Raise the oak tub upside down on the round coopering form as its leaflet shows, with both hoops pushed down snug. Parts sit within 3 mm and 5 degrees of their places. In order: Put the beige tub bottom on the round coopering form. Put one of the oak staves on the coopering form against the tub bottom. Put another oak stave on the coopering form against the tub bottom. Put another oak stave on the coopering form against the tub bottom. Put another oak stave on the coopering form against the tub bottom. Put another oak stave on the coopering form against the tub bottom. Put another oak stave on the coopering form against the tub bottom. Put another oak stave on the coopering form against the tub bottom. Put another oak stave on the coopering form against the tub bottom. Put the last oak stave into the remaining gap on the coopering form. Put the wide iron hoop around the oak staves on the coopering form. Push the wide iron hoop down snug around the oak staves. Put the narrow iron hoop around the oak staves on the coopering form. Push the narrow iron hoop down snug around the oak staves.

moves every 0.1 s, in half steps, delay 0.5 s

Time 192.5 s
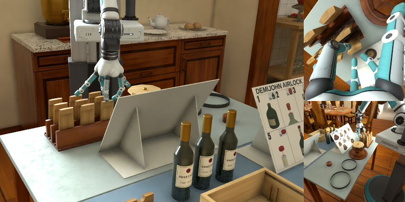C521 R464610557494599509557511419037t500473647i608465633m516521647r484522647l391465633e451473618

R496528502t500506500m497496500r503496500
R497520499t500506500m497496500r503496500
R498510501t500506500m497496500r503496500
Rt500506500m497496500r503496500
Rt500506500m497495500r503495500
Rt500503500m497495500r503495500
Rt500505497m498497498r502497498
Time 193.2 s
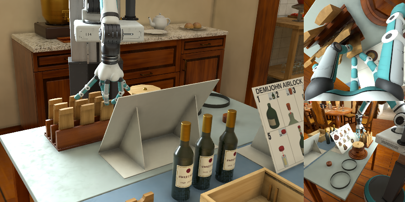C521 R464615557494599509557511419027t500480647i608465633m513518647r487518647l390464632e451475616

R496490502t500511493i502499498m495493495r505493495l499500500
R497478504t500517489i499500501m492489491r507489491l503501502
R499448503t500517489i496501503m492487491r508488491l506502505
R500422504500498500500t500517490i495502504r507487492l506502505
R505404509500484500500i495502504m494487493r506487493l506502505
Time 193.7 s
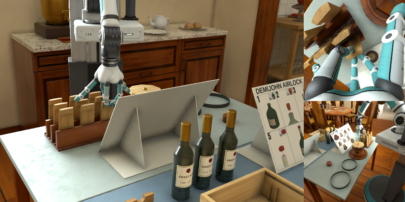C521 R464616557494599509557511419015t500486648i608465633m510513648r491513648l390464632e451476615

R512404514501468502500i494502504r505487493l506502505
R520424521501446502500m495487493l506502504
R528452528503424501500
R534476534503410501500i496501502l502501501
R535492536500406500500i495501503l503501502
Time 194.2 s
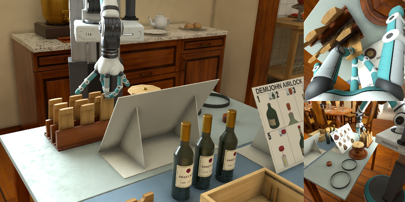C521 R464606557494599509557511419012t500488646i604466636m507513646r493513646l395466636e450470620

R536500538500404500500i495502503r504487493l504501502
R534502539500404500500
R535506540500404500500
R535512540500404500500i498500501m496486493l503501501
R534528543500406500500
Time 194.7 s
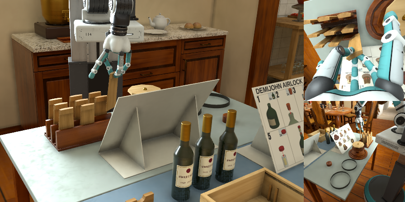C521 R470589563489599505592512463012t500488647i598468641m508513646r492513646l402468641e451460633

R533542541500412500500l503501501
R529556539500430500500m496486492l503501501
R524564537500450500500
R515560528500472500500m497486492r503486493
R505546518499488498500
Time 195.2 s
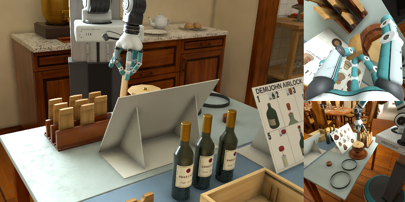C521 R481592574490599493581512557012t500487647i592470644m508512646r492513646l408470644e455456642

R500528509499496498500
R498512505
hold
R497500504
Rt500518489m498487493r502486493
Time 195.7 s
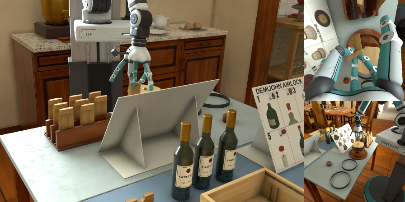C521 R488606583493599489545513588012t500487647i592470644m508512646r492512646l411471645e461460638

hold
hold
R497498504496500500500
R497498508492500502500
R501498515
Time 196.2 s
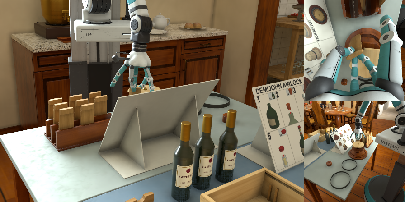C521 R489611584494599489543513589012t500487647i592470644m508512646r492512646l411471645e463462636

R507498517m499486493r501486493
R506500515
R501504511
R497510508
R497514504
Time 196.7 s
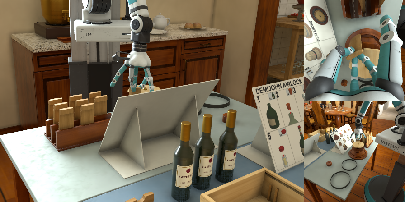C521 R489611585493599485543516589012t500487647i592470644m508512646r492512646l411471645e464461638

R499512503
R498510501r500486493
hold
hold
hold
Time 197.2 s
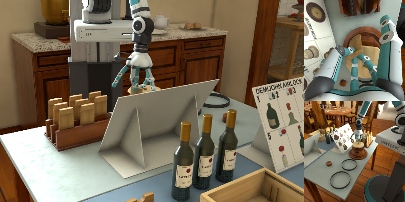C521 R490613588493599485543516589012t500487647i592470644m508511646r492512646l411471645e465462637

Rt500514492m500490496r500490496
R498502501t500505498m500496499r500496499
Rt500499500m500501500r499500500
R496500502r499500500
R496490500499502498500t500500499m501501500r499501500
R494476497499506498500t500500499
R486460494500520500500t500498499i501500499m503502500r498503500l498500499
R477452490502538499500t500492499i508498495m505505500r495506500l491497495
R466456482502558499500t500490499i513496492m506508500r493508500l487496493
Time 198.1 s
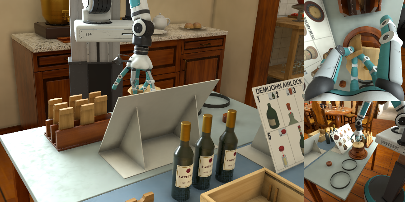C521 R490615588493599485543516589013t500485648i592470644m508512646r492512646l411471645e466463636

R456466476502574499500t500491500i514495491m506508501r494507501l483495490
R451478471502584499500i512496491m503505500
R448488471502588499500i508498493r499501500l490497492
R448494471502588499500
R447496472502588499500i504499496l496498496
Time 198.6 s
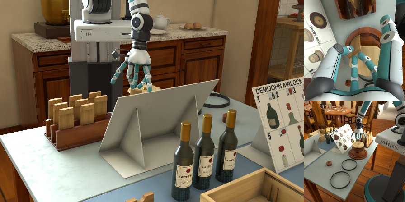C521 R487607586492599486557516581021t500482647i594469643m511515646r489516646l409470644e462459640

R447498472499588498500i504499496
R448502473499588498500i504498496
R448506473499586498500l499500499
R449510472499582498500
R457516478499570498500
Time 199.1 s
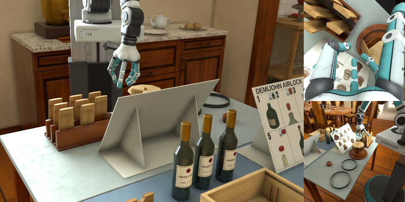C521 R473602578486599498599514510038t500473647i608465634m515522646r484521646l389464631e455460635

R464520483499556498500i504499496
R477522490497538499500
R486522494498522501500
R493518499500510500500
R497510499500504500500
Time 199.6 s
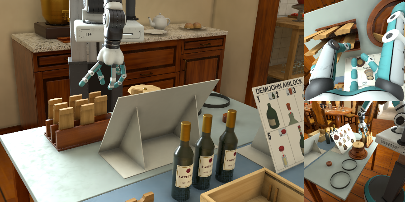C521 R461604571490599507580512441038t500473647i609464633m515522646r484521646l388463629e449463629

hold
hold
hold
R496512502t500504500i503499497m499498501r502498501
R496526502t500506500m498497501r503497501
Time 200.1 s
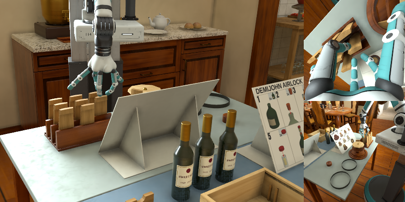C521 R456610568494599509557511419038t500473647i609464632m515522646r484521646l387463629e447467623

R498528501m498496500r503496500
R500520500t500506500m497495500r504495500
R499510503t500505500m497495500r504495500
Rt500506500m497496500r503495500
Rt500506499m496495499r504494499
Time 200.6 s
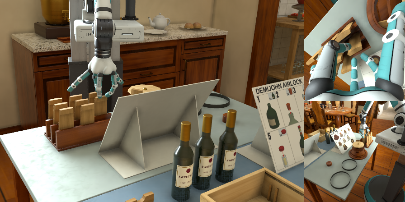C521 R456612568493599509557511418036t500475647i609464632m515521647r485521647l387463629e447468622

Rt500506499m496495499r504495499
Rt500501500m497496500r501499500
Rt500502499m500499500r501498499
R498498501t500508496i502499498m497495497r504493496l502501502
R498492501t500514492i499500501m494491494r507489493l506502505
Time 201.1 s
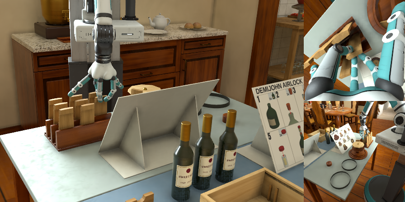C521 R456616568493599509557511418017t500484647i609464632m510514647r490513647l387463629e448470620

R498480501t500517490i496502503m492488492r509486491
R499456503i494502505m493489492r508487491l506502505
R497434504i494502505m494488492r507486491l506502505
R500422504500496500500i494502505l506502505
R505424504500488500500t500517490i496501503m495489493r506487492l506502504
R519438506500468500500l506502504
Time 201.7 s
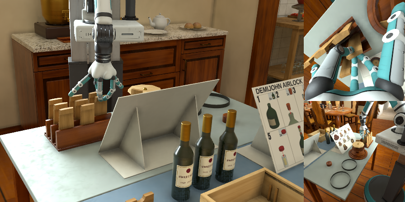C521 R456614568493599509557511418012t500486646i607465634m508512646r493512647l392465633e447469621

R531452507500448500500l507502504
R541464510503430501500l507502504
R549472512503416501500l507502504
R555480514500410500500r506486492l506502503
R554484512500410500500
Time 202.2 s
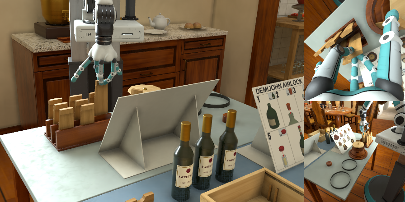C521 R457598568493599508562511423011t500486646i601467640m507512646r493511646l400468639e446461630

R554492512500412500500
R554496512500412500500m496488493r505486492
R553496515500410500500
R553496515500410500500
R553502515499410498500
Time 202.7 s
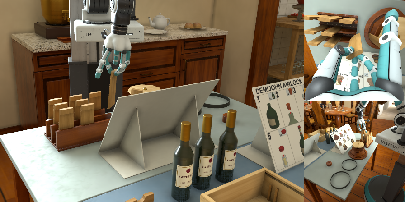C521 R471590571488599501599512492011t500486647i600467640m507512646r493511647l410471645e451457639

R553508515499410498500
R551516516500410500500
R550524517500412500500
R547534521500414500500m497488493r504486492
R542544523499420498500
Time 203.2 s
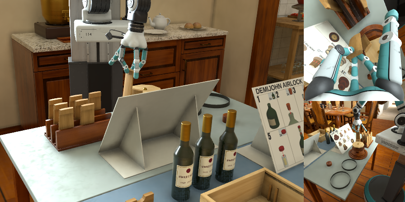C521 R485589574490599492577513562011t500486647i600467640m507511646r493511647l410471645e455456643

R531556524499436498500
R520560521499454498500
R511550517499474498500
R501536511499488498500
R497522506t500517489m498488494r503486492
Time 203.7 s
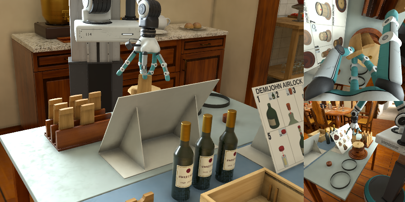C521 R501598579499599487499513599011t500486647i600467640m507511646r493511646l410471645e462459642

R497510504
hold
R498498501500500500500
hold
hold
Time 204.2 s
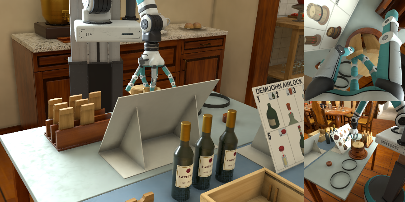C521 R504610583503599487476513596011t500486647i600467640m507511645r493511646l410471645e467463637

R491496505499498498500
R487496509496494497500
R488496515496496497500t500518489m499487494r502486493
R490498519
R492500515
R494502510
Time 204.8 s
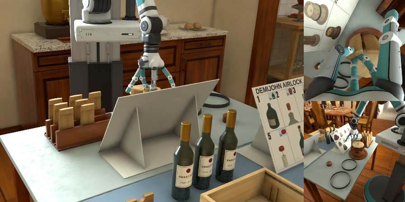C521 R504611583503599487475513596011t500486647i600467640m507511645r493511646l410471645e467464636

R496508505
R497514504
R498514501
R498510501
hold
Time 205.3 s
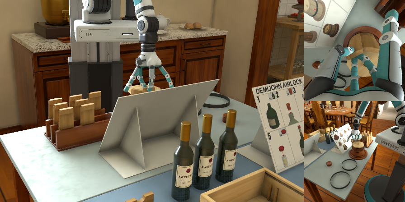C521 R502611586505599486474515595011t500486647i600467640m508511646r493511646l410471645e466462638

hold
R496500502t500514492m498492496r501489495
R496502502t500505498m500497499r500496499
Rt500499500m501500500r500501500
R496500502m501500500
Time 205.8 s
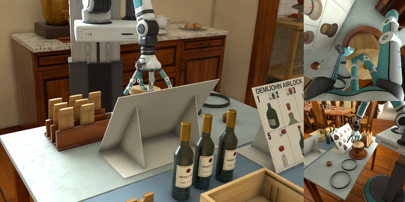C521 R502614586505599486474515595011t500486647i600467640m508511646r493511646l410471645e468464636

R496490500500504500500m501501500r499501500
R490478498500512500500t500500499m501501500
R477468499500530500500t500498499m502502499r498502499
R462464497500552500500t500493499i504499497m505505500r495506499l492498496
R450470495502574499500t500491500i506498496m507508501r493508500l487496492
R442478492503588501500t500492500m506508501r494508501l487496492
R439486491503594501500i505499496m503505501l488496491
R439488491500596500500i508498493l491497493
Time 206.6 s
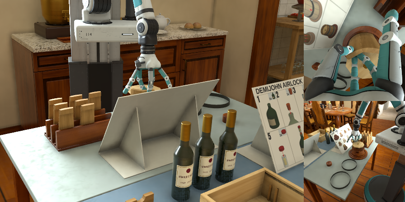C521 R500612586504599485480515597015t500484647i600467640m509513646r491513647l410471645e466462638

R435492493500596500500i507498494l493497494
R434496494503596501500
R433498492503596501500l497499498
R433498488500596500500
R434500490500596500500l498500499
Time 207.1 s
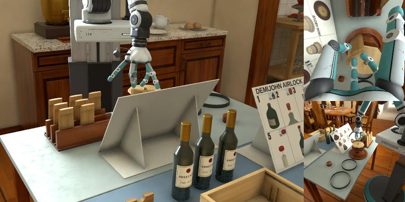C521 R488606584495599488544513589036t500474646i605466636m515521646r485521647l396467636e461459640

R433502492500596500500l499500499
R433504492500596500500
R435506491499592498500
R442510492499582498500
R452512494500570500500
